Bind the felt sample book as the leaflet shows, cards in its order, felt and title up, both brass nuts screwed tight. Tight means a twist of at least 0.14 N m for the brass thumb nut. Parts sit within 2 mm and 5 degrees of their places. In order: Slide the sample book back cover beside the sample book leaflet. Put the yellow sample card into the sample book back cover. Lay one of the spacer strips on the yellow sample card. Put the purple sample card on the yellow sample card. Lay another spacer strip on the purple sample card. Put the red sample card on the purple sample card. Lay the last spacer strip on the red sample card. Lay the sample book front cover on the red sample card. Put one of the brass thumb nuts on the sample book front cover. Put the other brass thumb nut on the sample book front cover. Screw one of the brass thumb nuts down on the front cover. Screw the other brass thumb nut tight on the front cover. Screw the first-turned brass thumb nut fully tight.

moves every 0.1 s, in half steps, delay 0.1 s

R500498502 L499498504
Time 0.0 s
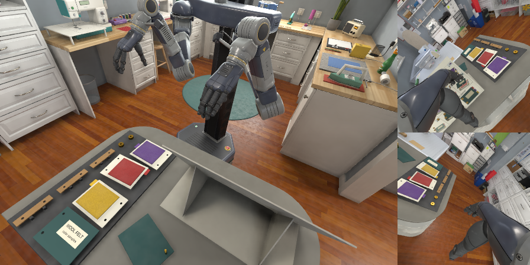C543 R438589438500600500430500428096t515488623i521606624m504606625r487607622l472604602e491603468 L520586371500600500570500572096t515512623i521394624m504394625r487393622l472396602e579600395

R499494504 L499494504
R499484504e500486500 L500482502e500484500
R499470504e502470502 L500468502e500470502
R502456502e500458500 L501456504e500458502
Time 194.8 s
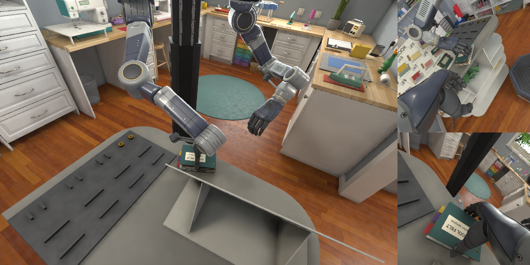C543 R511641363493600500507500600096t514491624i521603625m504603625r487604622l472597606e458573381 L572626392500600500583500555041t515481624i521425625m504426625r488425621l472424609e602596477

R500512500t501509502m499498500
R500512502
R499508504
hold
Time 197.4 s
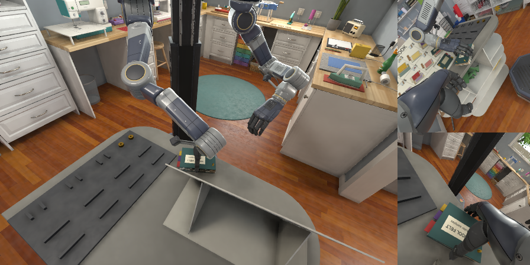C543 R510644363493600500505501600096t515488623i521608623m504605625r487606622l472599605e460574382 L572626392500600500583500555041t515481624i521425625m504426625r488425621l472424609e602596477

Ri500499501l499507496
R498498502i500498501
R498494502l500502499
R498480502
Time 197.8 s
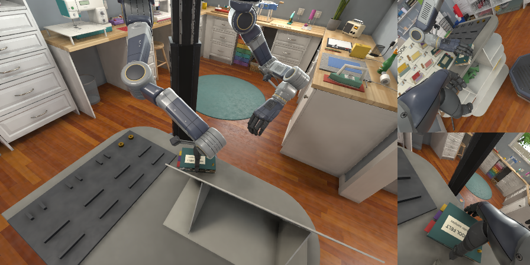C543 R510644363493600500505501600096t515488623i521607624m504606626r487607622l472605602e460574382 L572626392500600500583500555041t515481624i521425625m504426625r488425621l472424609e602596477

R496464501500502500500e484484489
R478452508500508498500e454486487
R456448518500514498500
R425468529500524498500
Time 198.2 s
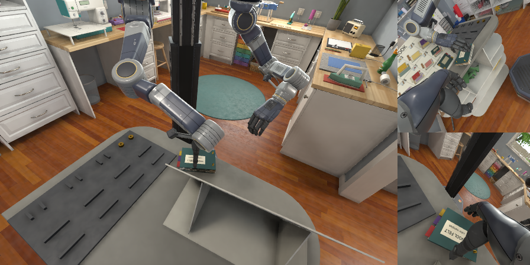C543 R506635364494600500511501599096t515488623i521606624m504606625r487607622l472605602e449572380 L573626392500600500583500555041t515481624i521425625m504426625r488425621l472424609e602595477

R403492539500534498500
R395500541498538498500e364538552
R397498542498536498500e374530564
R400496542500536498500e386528576
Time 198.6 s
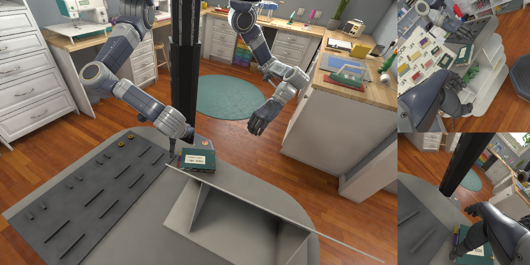C543 R487634371496600499533502594096t515488623i521606624m504606625r487607622l472605602e426578387 L572626392500600500583500555041t515481624i521425625m504426625r488425621l472424609e602596477

R400498542500536498500e398528589
R398500542500536498500e408524599
R397498542500536498500e421520607
R397498542500536498500e432514613
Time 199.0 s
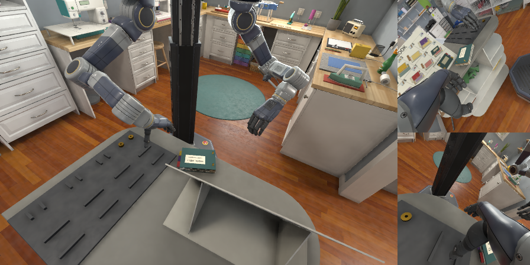C543 R466633380498600500557502582096t515488623i521606624m504606625r487607622l472605602e403584406 L572626392500600500583500555041t515481624i521425625m504426625r488425621l472424609e602596477

R398498542500536498500
R403500539500536498500
R412502536500534500500
R436508527500524500500
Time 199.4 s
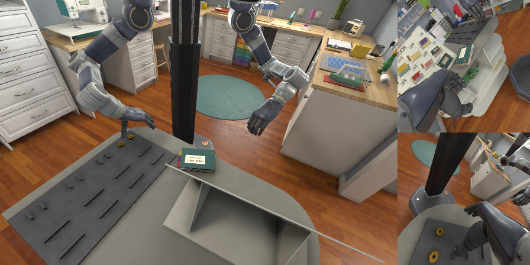C543 R442633390500600499579501561096t515488623i521606624m504606625r487607622l472605602e389587438 L572626392500600500583500555041t515481624i521425625m504426625r488425621l472424609e602596477

R463512515502514500500
R484510507
hold
hold
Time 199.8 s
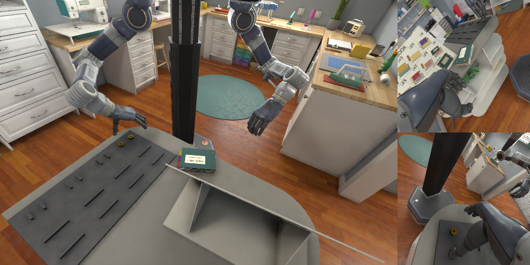C543 R437635392500600500583500556096t515488623i521606624m504606625r487607622l472605602e389588443 L572626392500600500583500555041t515481624i521425625m504426625r488425621l472424609e602596477

hold
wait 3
R502500500
hold
hold
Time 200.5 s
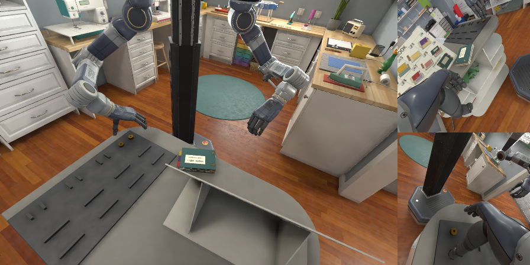C543 R437636391500600500583500556096t515488623i521606624m504606625r487607622l472605602e389588443 L572626392500600500583500555041t515481624i521425625m504426625r488425621l472424609e602596477

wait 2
Ri501500500r500493501l500498501
Ri502500500m501500500r501461496l501480507
Rm502500500r502437470l505448499
Ri502500500r503447450l507438471
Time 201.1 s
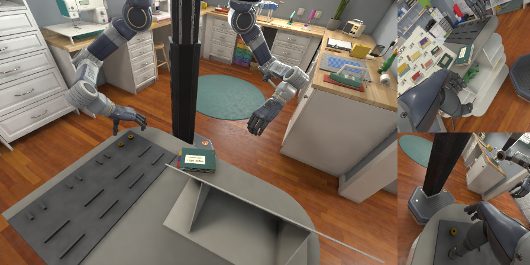C543 R437636391500600500583500556096t515488623i523606624m505606625r488565616l474580609e389588443 L572626392500600500583500555041t515481624i521425625m504426625r488425621l472424609e602596477

Rr502474454l505459454
Rl501486462
Rr500499494l500500485
Rr500501495l501500495
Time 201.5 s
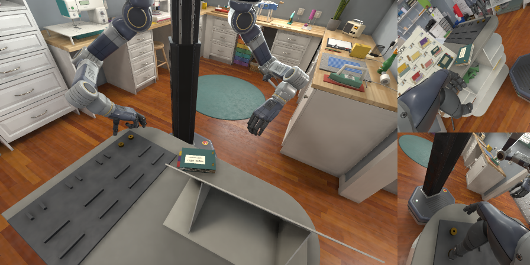C543 R437636391500600500583500556096t515488623i524606624m506606625r490539570l478538564e389588443 L572626392500600500583500555041t515481624i521425625m504426625r488425621l472424609e602596477

R498504502t500508501i500488501m500492500r500501496l501501496
R498516502t500511501i500484501m500488500
R498524502t500512501i500486501m500489500
R500528502t500512500i500488500m500488500e501502504
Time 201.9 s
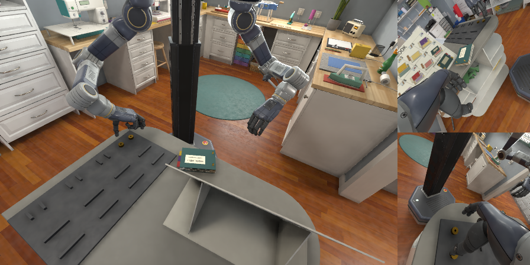C543 R437639391500600500583500556079t515499624i524591625m506595625r490540566l479539559e390589443 L572626392500600500583500555041t515481624i521425625m504426625r488425621l472424609e602596477

R500524502498500500500t500512500i500488500m500488500
R497514504t500512500i500489500m500488500
R500506502t500512500i500490500m500488500
R500502502t500511500i500495500m500489500
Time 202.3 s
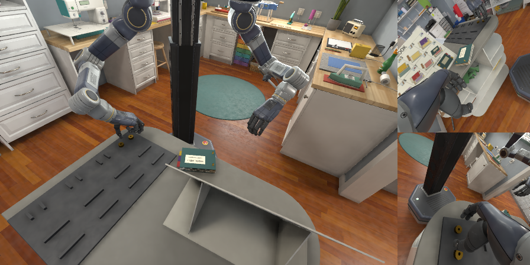C543 R437642392500600500583501556051t515513624i524577626m506581626r490540566l479539559e390589444 L572626392500600500583500555041t515481624i521425625m504426625r488425621l472424609e602596477

Rt500503500i500496500m500495500
R500500502t500502500m500497500
Ri500498500
Rt500506499i500496499m500496499r500500498l500500499
Rt500501500i500499500m500499500r500500499l500500501
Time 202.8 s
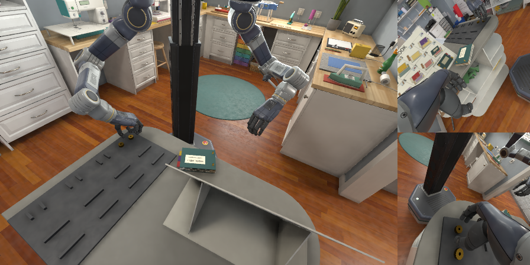C543 R437643392500600500583501556040t515518624i524573626m506574626r490540566l479539559e390589444 L572626392500600500583500555041t515481624i521425625m504426625r488425621l472424609e602596477

R502502502t500501500i500501500r500500501
R502506500r500500501l500500501
R502510500
R502514500
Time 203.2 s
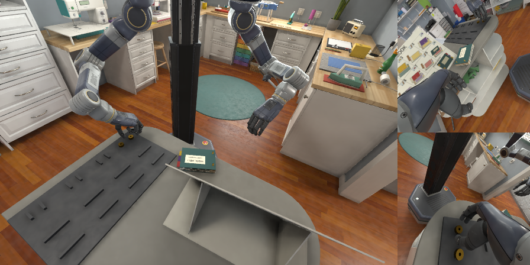C543 R437644391500600500583500556038t515520624i524573625m506573625r490540566l479539560e390590444 L572626392500600500583500555041t515481624i521425625m504426625r488425621l472424609e602596477

R500516500
R500514502
R502508502
hold
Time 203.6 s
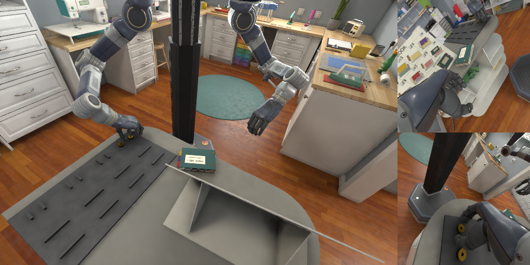C543 R437646391500600500583500556038t515520624i524573625m506573625r490540566l479539560e391590444 L572626392500600500583500555041t515481624i521425625m504426625r488425621l472424609e602596477

hold
Rt500505500i500496500m500496500
Rt500512500i500489500m500488500
Rt500513500i500488500
Rt500513500i500487500m500489500
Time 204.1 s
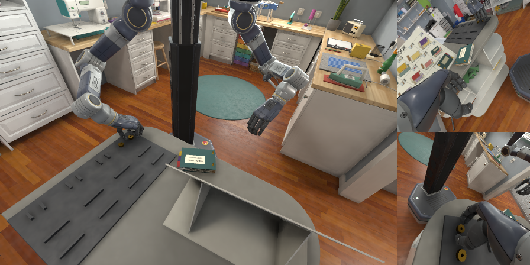C543 R437646391500600500583501556026t515524625i524566626m506565625r490540566l479539560e391590444 L572626392500600500583500555041t515481624i521425625m504426625r488425621l472424609e602596477

Rt500509500i500495500m500495500
Rt500505499i500496500m500496500
Rt501509497i499497498m500498498r500500499l500500499
Rt501515495i498494498m500495497r500500497l501500497
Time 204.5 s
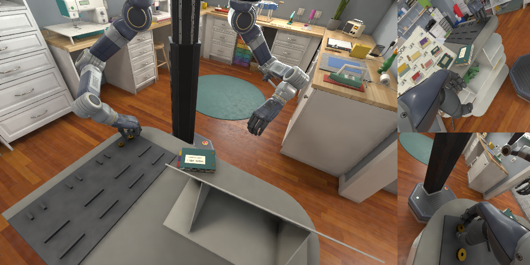C543 R437646391499600499583501556016t515528626i524559626m506559626r490540566l479539560e391590444 L572626392500600500583500555041t515481624i521425625m504426625r488425621l472424609e602596477

Rt502521493i498492497m500493496
Rr500500497l501500497
R502498502m500492497r500500497l501500497
R500492502i498492497r500500497
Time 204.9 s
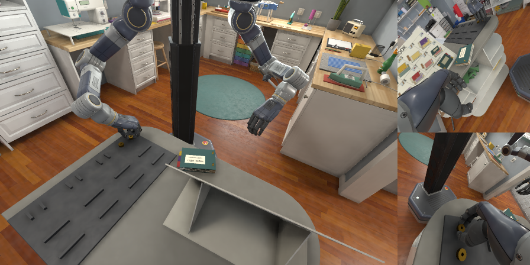C543 R437646391499600499583501556013t515530624i524558625m506559625r490540563l479539557e391590444 L572626392500600500583500555041t515481624i521425625m504426625r488425621l472424609e602596477

R500484502i498491497r500500497l500500498
R500476502m499491496r500500497l500500498
R500474502
R500476502r500501498l500501498
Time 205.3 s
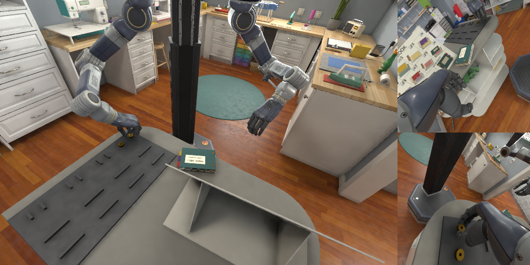C543 R437643391500600500583501556013t514531624i524559626m506559625r490540559l479539554e390589444 L572626392500600500583500555041t515481624i521425625m504426625r488425621l472424609e602596477

R500486500
hold
Rt503518495r499501499l500501499
hold
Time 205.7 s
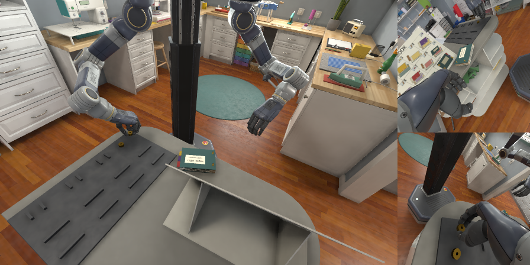C543 R437640391500600500583501556013t515531624i524559626m506559625r490541558l479540552e390589444 L572626392500600500583500555041t515481624i521425625m504426625r488425621l472424609e602596477

R502498500
R515496495500504500500r500501499l500501499
R531492488500508500500
R557486476500514500500
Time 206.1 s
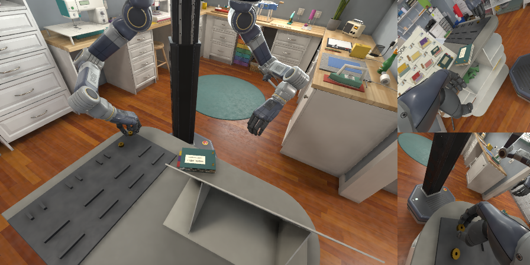C543 R439640390500600500584500554013t515531625i524559626m506559625r490542556l478542551e391590442 L572626392500600500583500555041t515481624i521425625m504426625r488425621l472424609e602596477

R577482468500520500500e518512459
R590482466500522500500e521514453
R594484465498524500500e527516452
R594484465498524498500e532516451
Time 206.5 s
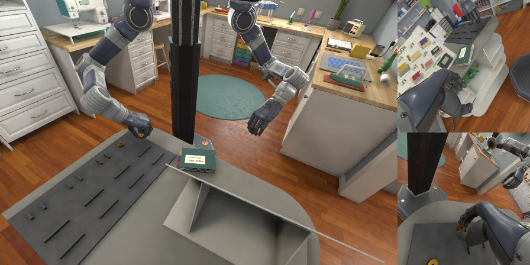C543 R456637383499600500591501542013t515531625i524559626m506559625r490542556l478542551e396593432 L572626392500600500583500555041t515481624i521425625m504426625r488425621l472424609e602596477

R595484463498524498500e534512447
R595486463498526500500e535508444
R595490463498526500500
R593492463498524500500
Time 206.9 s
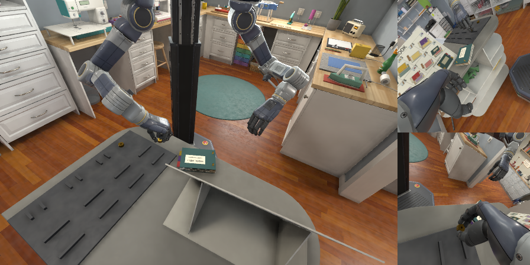C543 R474634376499600500596500526013t515531625i524559626m506559625r490542556l478542551e401594423 L572626392500600500583500555041t515481624i521425625m504426625r488425621l472424609e602596477

R593494461498524498500
R593496461498526498500
R593496461498526500500e550492442
R593498459498526500500e554486441
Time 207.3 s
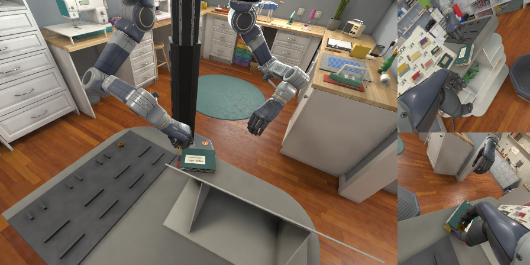C543 R498633366500600501600500506013t515531625i524559626m506559625r490542556l478542551e414594407 L572626392500600500583500555041t515481624i521425625m504426625r488425621l472424609e603596477

R593500459498526500500t501517495r500501500e559486446
R593500459498524500500e565486449
R589500460498522498500e566484453
R566510472498518498500
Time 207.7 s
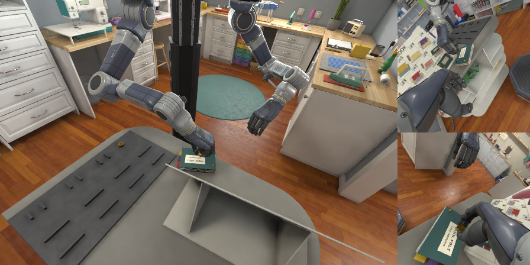C543 R518633358499600501599501488013t514531625i524559626m506559625r490543556l478542551e428591396 L572626392500600500583500555041t515481624i521425625m504426625r488425621l472424609e602596477

R538518483496512499500
R514518492
R500510498
R496506501
